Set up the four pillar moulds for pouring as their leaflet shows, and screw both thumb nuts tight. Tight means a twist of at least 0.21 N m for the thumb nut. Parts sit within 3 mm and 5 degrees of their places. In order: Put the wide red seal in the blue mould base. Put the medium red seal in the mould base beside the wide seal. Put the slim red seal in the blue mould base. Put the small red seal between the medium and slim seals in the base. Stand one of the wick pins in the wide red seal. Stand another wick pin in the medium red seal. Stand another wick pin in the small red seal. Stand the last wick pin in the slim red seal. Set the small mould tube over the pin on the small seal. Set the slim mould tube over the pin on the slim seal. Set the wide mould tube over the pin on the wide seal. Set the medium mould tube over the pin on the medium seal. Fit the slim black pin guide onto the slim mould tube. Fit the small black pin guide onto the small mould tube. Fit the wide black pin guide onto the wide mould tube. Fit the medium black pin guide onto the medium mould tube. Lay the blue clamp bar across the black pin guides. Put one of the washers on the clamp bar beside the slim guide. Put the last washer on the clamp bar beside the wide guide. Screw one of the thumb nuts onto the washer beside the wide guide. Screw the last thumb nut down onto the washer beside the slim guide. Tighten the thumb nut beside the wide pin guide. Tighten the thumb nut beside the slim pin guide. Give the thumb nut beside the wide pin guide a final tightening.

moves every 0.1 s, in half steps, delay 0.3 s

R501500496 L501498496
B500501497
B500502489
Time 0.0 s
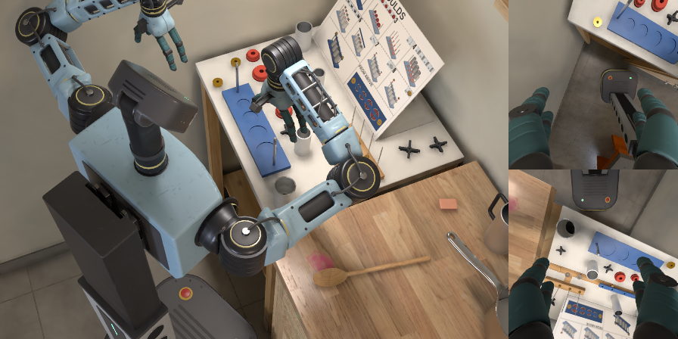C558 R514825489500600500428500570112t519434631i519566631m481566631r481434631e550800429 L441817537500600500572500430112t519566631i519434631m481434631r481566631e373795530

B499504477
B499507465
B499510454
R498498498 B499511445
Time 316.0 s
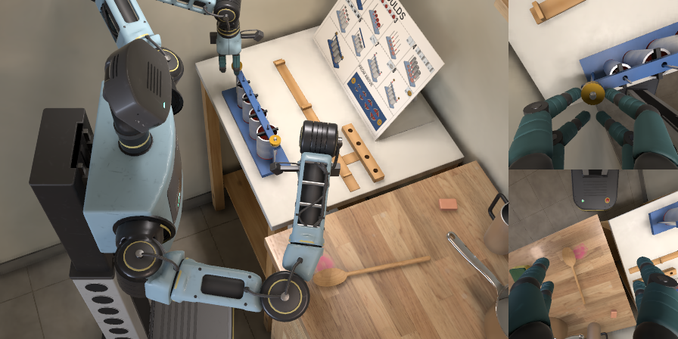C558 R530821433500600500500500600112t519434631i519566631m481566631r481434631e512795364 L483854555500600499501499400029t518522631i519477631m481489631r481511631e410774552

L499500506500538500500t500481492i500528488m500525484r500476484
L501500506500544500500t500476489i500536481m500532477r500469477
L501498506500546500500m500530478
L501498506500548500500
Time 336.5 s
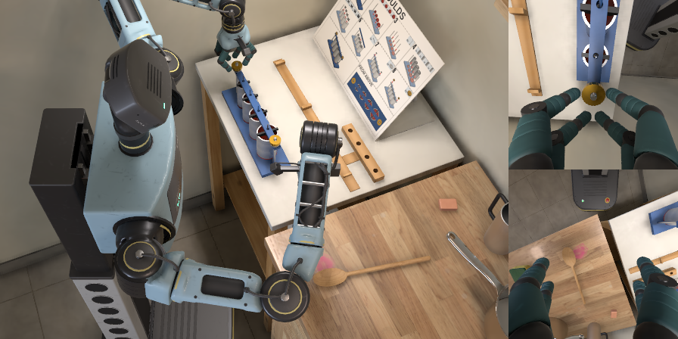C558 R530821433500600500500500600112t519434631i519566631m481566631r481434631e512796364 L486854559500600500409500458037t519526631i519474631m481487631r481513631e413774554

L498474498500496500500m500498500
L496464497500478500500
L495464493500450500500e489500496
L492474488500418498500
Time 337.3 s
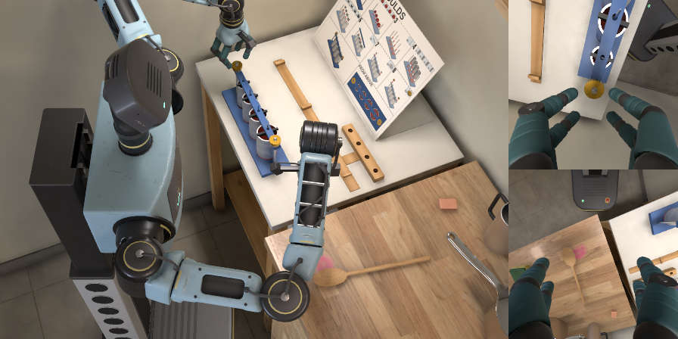C558 R530821433500600500500500600112t519434631i519566631m481566631r481434631e512795364 L486848558500600500425500434039t519528631i519472631m481473631r481527631e411774553

L489498483500404500500
L492498488498434500500
L495498493500462500500
hold
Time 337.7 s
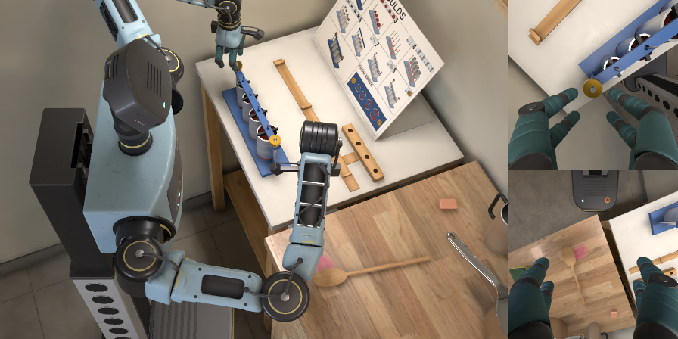C558 R530821433500600500500500600112t519434631i519566631m481566631r481434631e512795364 L484848556500600500480500402039t519528631i519472631m481473631r481527631e410771551

hold
L498500498500498498500
hold
hold
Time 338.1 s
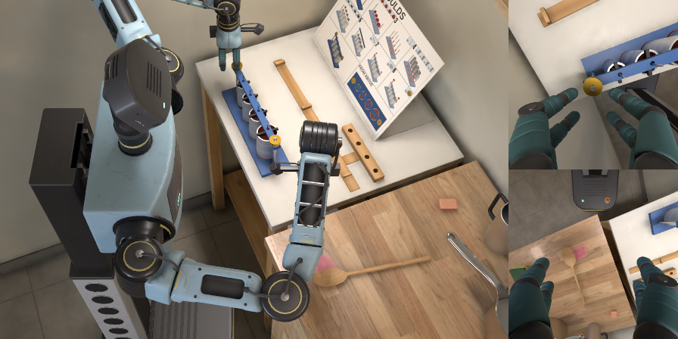C558 R530821433500600500500500600112t519434631i519566631m481566631r481434631e512795364 L483848555500600500503500400039t519528631i519472631m481473631r481527631e410771551

L496498497500500500500
hold
hold
L498506498
L498512500
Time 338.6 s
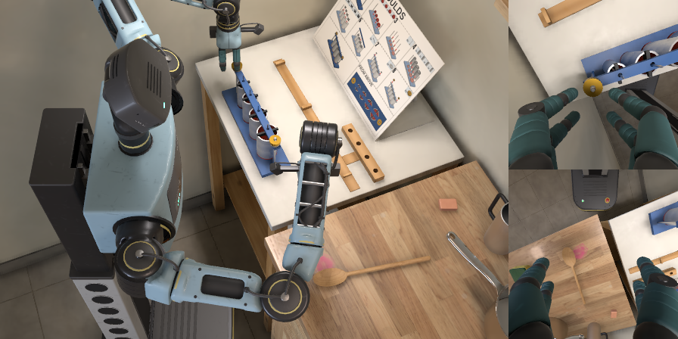C558 R530821433500600500500500600112t519434631i519566631m481566631r481434631e512795364 L483848555500600500503500400039t519528631i519472631m481473631r481527631e409771551

L498518500
L498522500
L498524498
L498524498
hold
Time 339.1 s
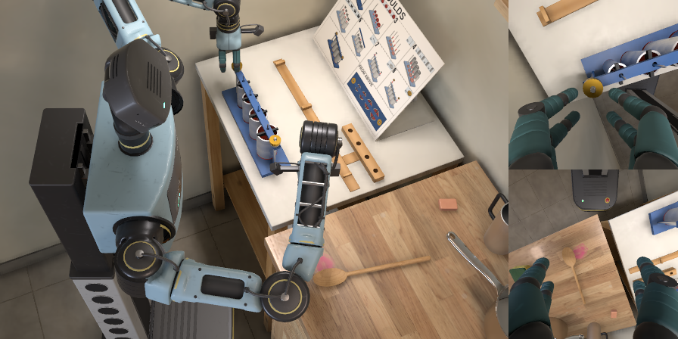C558 R530821433500600500500500600112t519434631i519566631m481566631r481434631e512795364 L483849555500600500503500400039t519528631i519472631m481473631r481527631e410771551

L498508498
hold
hold
hold
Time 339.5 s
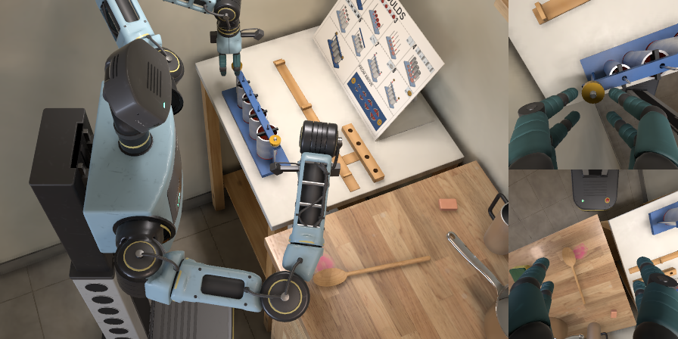C558 R530821433500600500500500600112t519434631i519566631m481566631r481434631e512795364 L483853555500600500503500400039t519528631i519472631m481473631r481527631e411771552

Lt500496500i500504500m500505500r500495500
hold
Lt500496500i500504500r500495500
Lt500496500i500504500m500505500r500495500
Lt500496500i500504500m500505500r500495500
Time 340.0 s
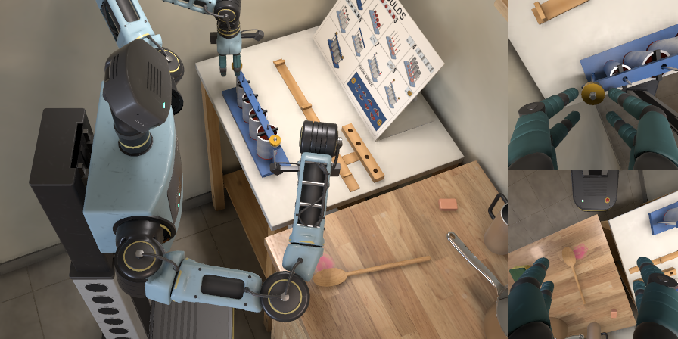C558 R530821433500600500500500600112t519434631i519566631m481566631r481434631e512795364 L484854555500600500503500400036t519526631i519474631m481475631r481525631e411771552

Lt500496500i500504500r500495500
Lt500499500i500499500m500505500r500495500
Lt500501500m500505500r500495500
Lr500495500
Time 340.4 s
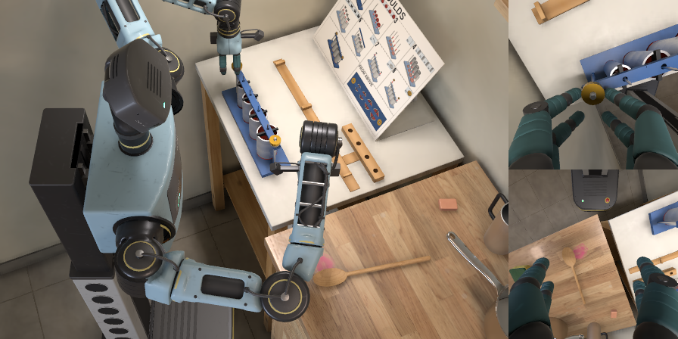C558 R530821433500600500500500600112t519434631i519566631m481566631r481434631e512795364 L484854555500600500503500400028t519521631i519478631m481481631r481519631e411771552

L498500500500502500500m500505500r500495500
L498500500500504500500m500505500r500495500
L498500500500506500500r500495500
L498498500500508500500m500505500r500495500
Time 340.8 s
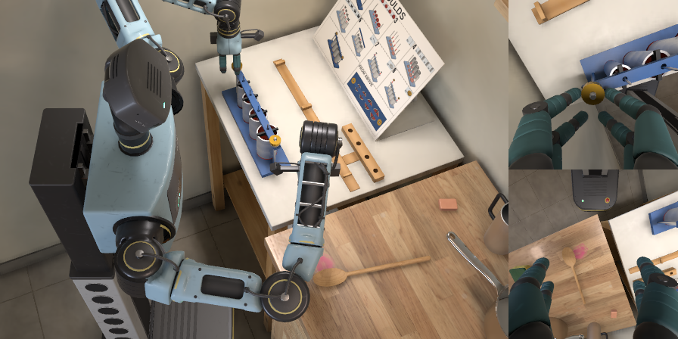C558 R530821433500600500500500600112t519434631i519566631m481566631r481434631e512795364 L484853555500600500503500400029t519522631i519477631m481485631r481514631e411771552

L498498500500516500500m500505500r500495500
L498498502500524500500m500505500r500495500
L497498504500532500500m500503500r500498500
L497498504500540500500t500491497i500514496m500512493r500487493
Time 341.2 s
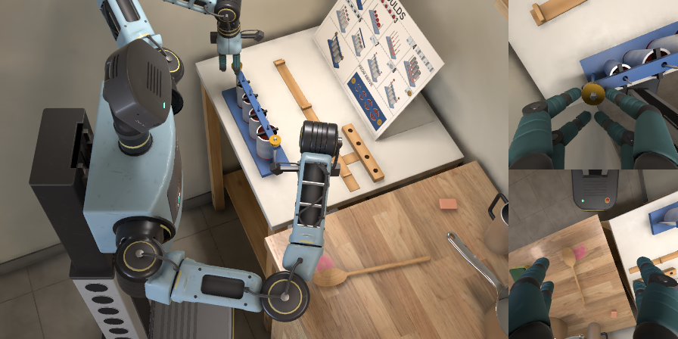C558 R530821433500600500500500600112t519434631i519566631m481566631r481434631e512795364 L484854555500600500500500400030t519522631i519477631m481491631r481509631e411771552

L499498506500544500500t500481493i500527489m500525484r500475484
L499498506500544498500t500476489i500536482m500532476r500467476
L499498504500532498500m500531478
Li500533483
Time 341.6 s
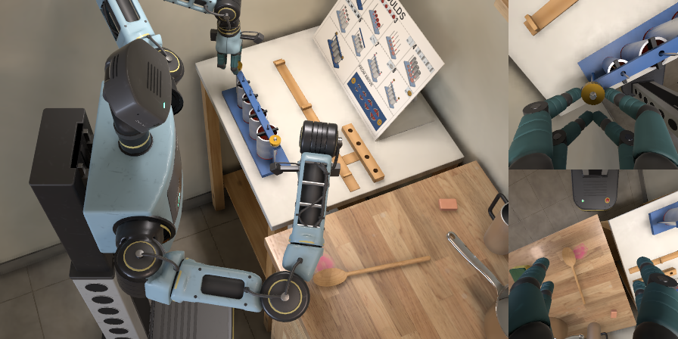C558 R530821433500600500500500600112t519434631i519566631m481566631r481434631e512795364 L483854556500600500482500402026t519520630i519479630m481494630r481506631e411771552

hold
L498498498500504500500
hold
hold
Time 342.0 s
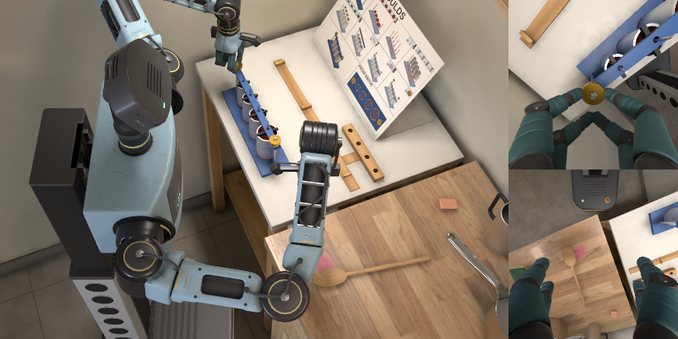C558 R530821433500600500500500600112t519434631i519566631m481566631r481434631e512795364 L484854557500600500467500406023t519519630i519480630m481495630r481505630e411771552

L500498500500516500500
L500498502500530500500
L501498504500542500500e501510504
L501498504500546500500
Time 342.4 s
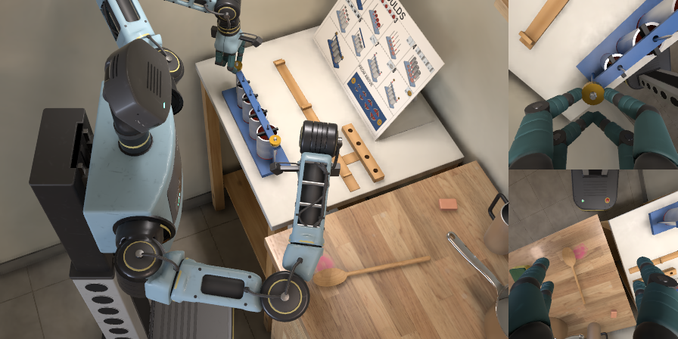C558 R530821433500600500500500600112t519434631i519566631m481566631r481434631e512795364 L484854557500600500466500406023t519519630i519480630m481495630r481505630e411771552

L503498505500548500500
L503498505500546500500
L502498502500536500500
hold
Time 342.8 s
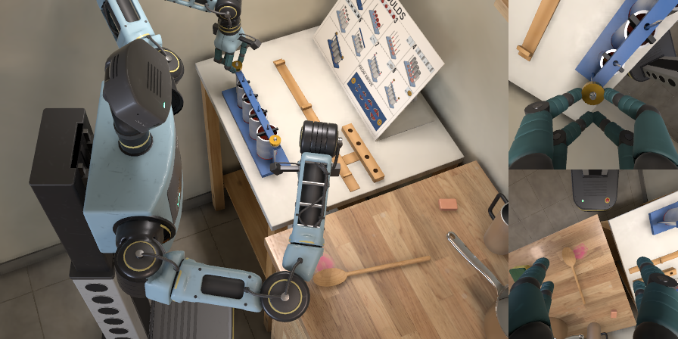C558 R530821433500600500500500600112t519434631i519566631m481566631r481434631e512795364 L484854558500600500447500415023t519519630i519480630m481495630r481505630e412772553

hold
hold
hold
hold
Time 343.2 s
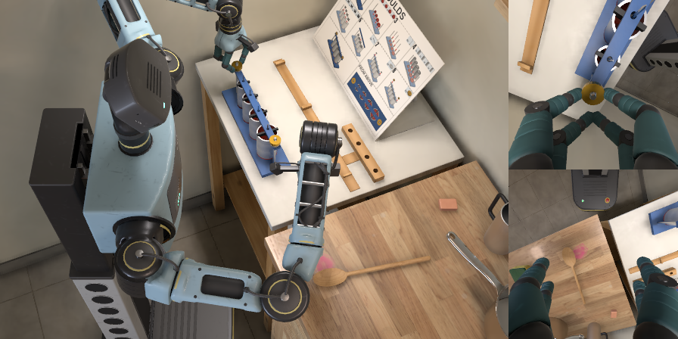C558 R530821433500600500500500600112t519434631i519566631m481566631r481434631e512795364 L484854558500600500433500426023t519519630i519480630m481495630r481505630e412773553

L500498500500516500500
L502496502500530500500
L504496503500542500500t499479491i501533482
L505498503500546498500
L505498503500548498500
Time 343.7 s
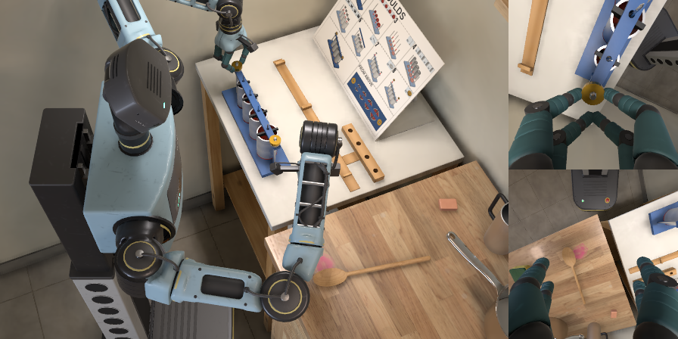C558 R530821433500600500500500600112t519434631i519566631m481566631r481434631e512795364 L485854558500600500430500429023t520519630i519480630m481495630r481505630e412773553

L506496501500546498500
L504496501500536500500
Li501533482
Li501533482
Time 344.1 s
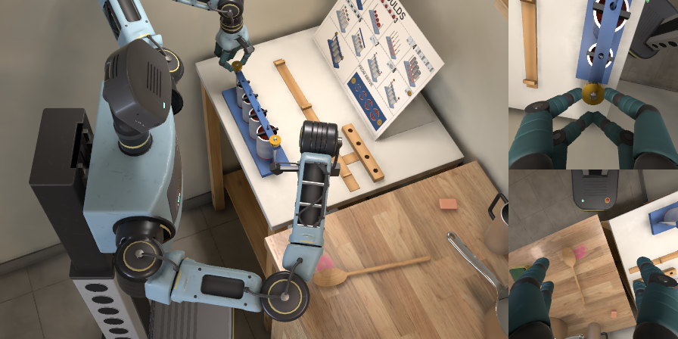C558 R530821433500600500500500600112t519434631i519566631m481566631r481434631e512795364 L485854559500600500415500447023t519519630i519480630m481495630r481505630e413773554

Li501533482
Li501533482
L498498498i501533482
L498498498500502500500i501533482
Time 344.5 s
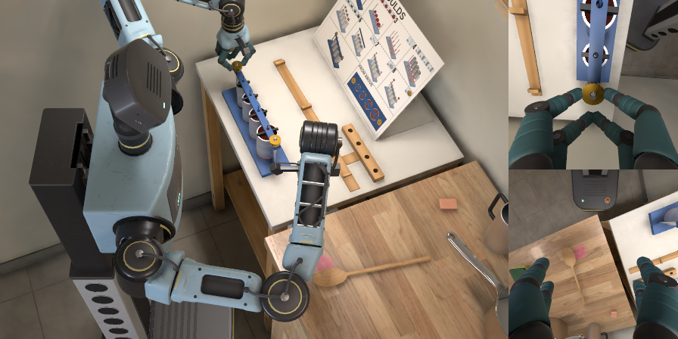C558 R530821433500600500500500600112t519434631i519566631m481566631r481434631e512795364 L486854559500600500409500458023t519519630i519480630m481495630r481505630e413773554

L500498498500512500500i502533482e502506502
L502498498500522500500i502533482
L504498499500532500500i502533482
L504498499500534500500i502534482
L502498500500526500500i502533482
Li502533482
